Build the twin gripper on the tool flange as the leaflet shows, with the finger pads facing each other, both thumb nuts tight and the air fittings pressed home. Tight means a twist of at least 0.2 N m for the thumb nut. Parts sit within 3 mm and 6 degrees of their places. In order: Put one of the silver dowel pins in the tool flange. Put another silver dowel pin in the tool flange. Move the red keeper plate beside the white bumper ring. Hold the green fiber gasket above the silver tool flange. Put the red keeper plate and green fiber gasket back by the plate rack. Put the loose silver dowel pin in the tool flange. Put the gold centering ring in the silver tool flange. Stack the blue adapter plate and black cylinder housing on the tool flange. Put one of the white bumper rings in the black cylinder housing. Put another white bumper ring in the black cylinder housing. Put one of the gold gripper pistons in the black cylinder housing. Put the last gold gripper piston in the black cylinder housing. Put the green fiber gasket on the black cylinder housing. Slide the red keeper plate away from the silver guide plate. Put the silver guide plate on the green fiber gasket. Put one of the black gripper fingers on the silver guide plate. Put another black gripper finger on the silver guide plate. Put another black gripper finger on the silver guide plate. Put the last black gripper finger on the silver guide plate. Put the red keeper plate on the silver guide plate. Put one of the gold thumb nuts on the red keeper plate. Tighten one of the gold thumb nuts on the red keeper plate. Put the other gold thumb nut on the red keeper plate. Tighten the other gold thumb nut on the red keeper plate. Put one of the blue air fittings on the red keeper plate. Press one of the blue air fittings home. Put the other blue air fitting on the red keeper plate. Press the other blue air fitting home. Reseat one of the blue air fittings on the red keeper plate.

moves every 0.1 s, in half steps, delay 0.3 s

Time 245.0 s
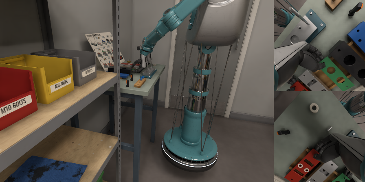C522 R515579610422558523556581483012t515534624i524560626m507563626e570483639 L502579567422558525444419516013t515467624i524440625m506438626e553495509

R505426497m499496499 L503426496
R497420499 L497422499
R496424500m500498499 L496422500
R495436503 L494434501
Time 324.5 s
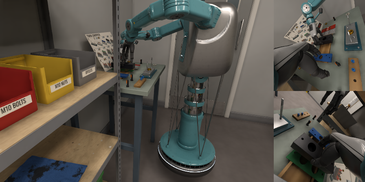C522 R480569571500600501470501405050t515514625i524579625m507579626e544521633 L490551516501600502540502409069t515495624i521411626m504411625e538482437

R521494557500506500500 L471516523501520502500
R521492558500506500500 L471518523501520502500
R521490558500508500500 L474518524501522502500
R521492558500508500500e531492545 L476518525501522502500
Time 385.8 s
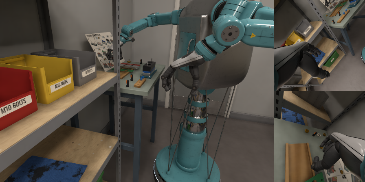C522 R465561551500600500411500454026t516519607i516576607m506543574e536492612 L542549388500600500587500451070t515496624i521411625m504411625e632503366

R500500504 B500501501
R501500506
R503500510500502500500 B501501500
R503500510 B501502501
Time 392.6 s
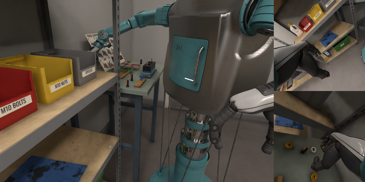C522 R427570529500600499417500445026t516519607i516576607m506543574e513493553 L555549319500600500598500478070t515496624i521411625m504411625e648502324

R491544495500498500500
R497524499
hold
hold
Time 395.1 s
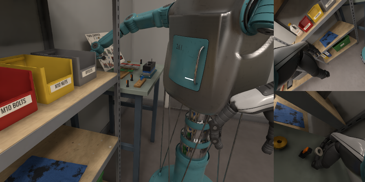C522 R420588525500600501419500441018t517523607i517570608m506543574e496500542 L555549319500600500598500478070t515496624i521411625m504411625e648502324

Rt500500499i500499500
Rt500502499i500498499m500500498
Rm500500497
Rt500504499i500496499m500500497
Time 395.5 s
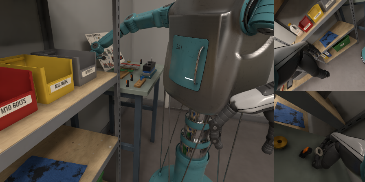C522 R420588525500600501419500441015t517524607i517566608m506543574e496500542 L555549319500600500598500478070t515496624i521411625m504411625e648502324

Rm500500497
R500500500m500500497
R500496500i501496499m500500497
R500492500m500500497
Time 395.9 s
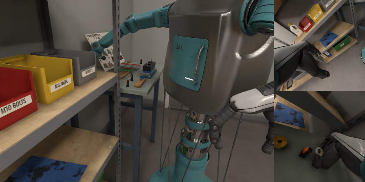C522 R420588525500600501419500441014t517525606i517566607m506543572e496500542 L555549319500600500598500478070t515496624i521411625m504411625e648502324

R498486501
R500484500m500500497
R502484499
R500482500
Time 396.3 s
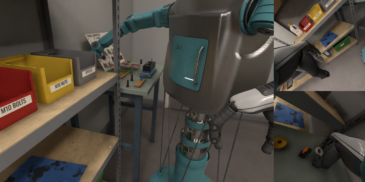C522 R420586525500600501419500441014t517526607i518567608m506544568e497499543 L555549319500600500598500478070t515496624i521411625m504411625e648502324

R500482500m500501498
R500482500
hold
hold
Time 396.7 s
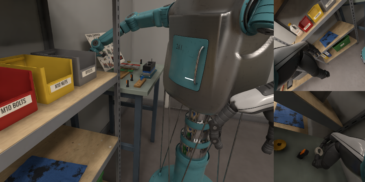C522 R420583525500600501419500441014t517526607i518567608m506544565e498497544 L555549319500600500598500478070t515496624i521411625m504411625e648502324

hold
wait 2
Re506508504
hold
R500500500e506512504
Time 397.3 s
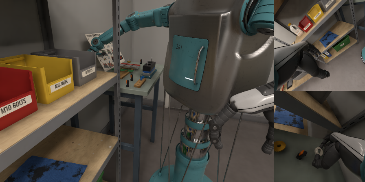C522 R420581525500600501419500441015t517526607i518567608m506545564e499497545 L555549319500600500598500478070t515496624i521411625m504411625e648502324

hold
Re508512503
hold
Re507512501
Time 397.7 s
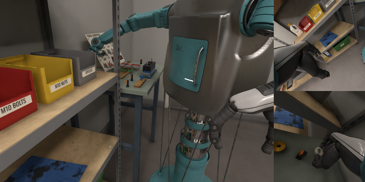C522 R420581525500600501419500441015t517526607i518567608m506545564e500498545 L555549319500600500598500478070t515496624i521411625m504411625e648503324

hold
Re508514503
hold
Re508516503
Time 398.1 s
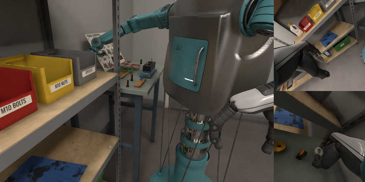C522 R420581525500600501419500441014t517526607i518567608m506545564e501501546 L555549319500600500598500478070t515496624i521411625m504411625e648503324

hold
Re509520500
Re511524499
R501502502500500500500e511526499
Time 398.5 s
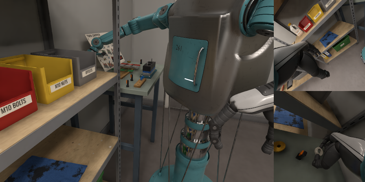C522 R420581525500600501419500441014t517526607i518567608m506545564e502503546 L555549319500600500598500478070t515496624i521411625m504411625e648503324

Re510526497
Re510530497
Re511534495
Re512538492
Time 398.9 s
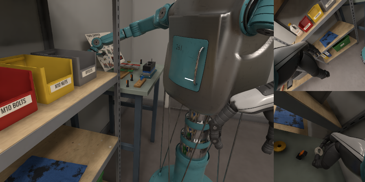C522 R420581525500600500419500441014t517526606i518567608m506545564e505510546 L555549319500600500598500478070t515496624i521411625m504411625e648502324

Re512542488
Re510546484
Re508548480
Re506548475
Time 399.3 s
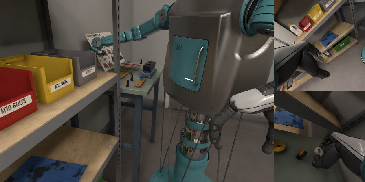C522 R420581525500600500419500441014t517526606i518567608m506545564e507515545 L555549319500600500598500478070t515496624i521411625m504411625e648503324

Re503548470
R500494500e501542471
R503484501e504524485
R508468503
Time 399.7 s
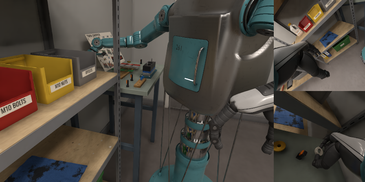C522 R420581525500600500419500441014t517526606i518567608m506545564e509526541 L555549319500600500598500478070t515496624i521411625m504411625e648503324

R522454509
R536448514
R547452515
R552458520500502500500t500501500i500495498
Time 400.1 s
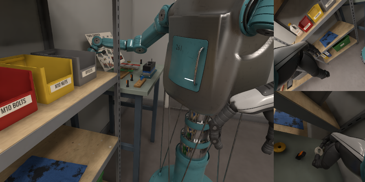C522 R421578525500600500419500441014t517526606i518567608m506545564e510531538 L555549319500600500598500478070t515496624i521411625m504411625e648503324

R555464522500506500500
R560470522499510498500
R561474522499510498500
R561478522499510498500
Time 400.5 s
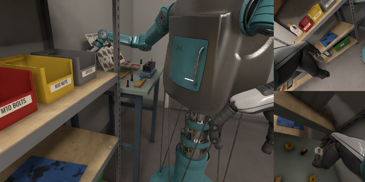C522 R430567529499600501419500442014t517526607i518566608m506545564e519529544 L555549319500600500598500478070t515496624i521411625m504411625e648503324

R561480522499510498500
R563482521499510498500
R563484521499510498500
R563486521499510498500
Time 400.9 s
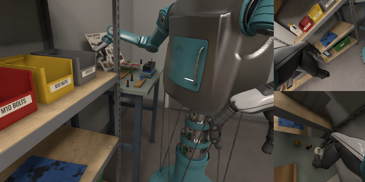C522 R443561534499600501415499448014t517526607i517566608m506545564e532531547 L555549319500600500598500478070t515496624i521411625m504411625e648503324

R565490520500510500500
R567492519500512500500
R567492519499512498500
R567492519499510498500
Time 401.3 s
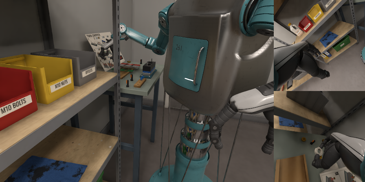C522 R457557539499600500411499455014t517526607i517566608m506545564e544534546 L555549319500600500598500478070t515496624i521411625m504411625e648503324

R567494519501510497500
R567496519499510498500
R567498519499510498500
R567500519500510500500
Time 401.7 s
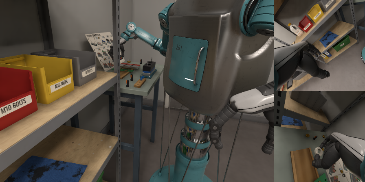C522 R472555543499600500407499463014t517526607i517566608m506545564e557537542 L555549319500600500598500478070t515496624i521411625m504411625e648503324

R567500519500510500500
R569502518499510498500
R569504518499510498500
R567506519499512498500
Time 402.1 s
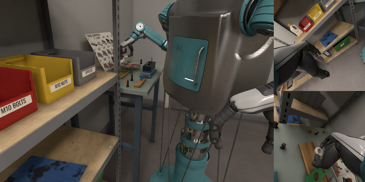C522 R487555547499600500405499470014t517526607i517566608m506545564e569538537 L555549319500600500598500478070t515496624i521411625m504411625e648503324

R566510517500510500500
R565512515500508500500e539504457
R565516515500506500500
R562522514
